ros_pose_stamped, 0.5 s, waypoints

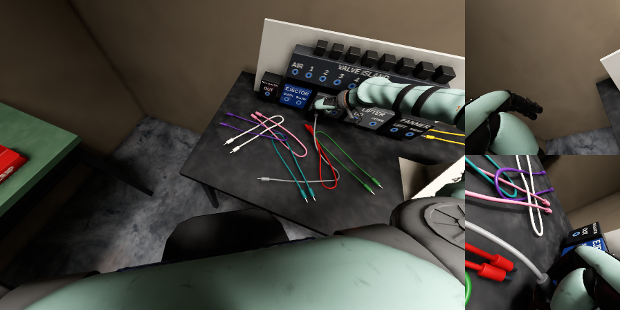R 518 -425 41, 23 -14 -96, 53 85 0, 0, tips 15 34 91, 16 42 92, 5 38 52. L 467 27 567, 0 0 -100, -100 0 0, 81, tips 13 10 103, 18 -89 104, 3 -90 105. Base. Head -8 56. Camera 110 -12 533, 47 -8 -88, -14 -99 1
right_pose: {position: {x: 0.5181, y: -0.4248, z: 0.0414}, orientation: {x: 0.274, y: 0.952, z: -0.037, w: 0.130}}
right_gripper: {position: 0.0000}
right_thumb: {thumb_x: 0.0148, thumb_y: 0.0342, thumb_z: 0.0910}
right_index: {index_x: 0.0161, index_y: 0.0416, index_z: 0.0917}
right_middle: {middle_x: 0.0055, middle_y: 0.0381, middle_z: 0.0524}
left_pose: {position: {x: 0.4669, y: 0.0268, z: 0.5674}, orientation: {x: -0.707, y: 0.707, z: 0.000, w: 0.000}}
left_gripper: {position: 0.0806}
left_thumb: {thumb_x: 0.0127, thumb_y: 0.0103, thumb_z: 0.1033}
left_index: {index_x: 0.0178, index_y: -0.0890, index_z: 0.1043}
left_middle: {middle_x: 0.0034, middle_y: -0.0895, middle_z: 0.1053}
base: {forward: 0.0000, left: 0.0000, turn_left: 0.000}
head: {pan: -0.140, tilt: 0.977}

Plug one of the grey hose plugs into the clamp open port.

right_pose: {position: {x: 0.5181, y: -0.4248, z: 0.0415}, orientation: {x: 0.274, y: 0.952, z: -0.037, w: 0.130}}
right_thumb: {thumb_x: 0.0160, thumb_y: 0.0450, thumb_z: 0.0849}
right_index: {index_x: 0.0184, index_y: 0.0332, index_z: 0.0855}
right_middle: {middle_x: 0.0055, middle_y: 0.0380, middle_z: 0.0542}
left_pose: {position: {x: 0.4668, y: 0.0269, z: 0.5674}, orientation: {x: -0.707, y: 0.707, z: 0.001, w: 0.000}}
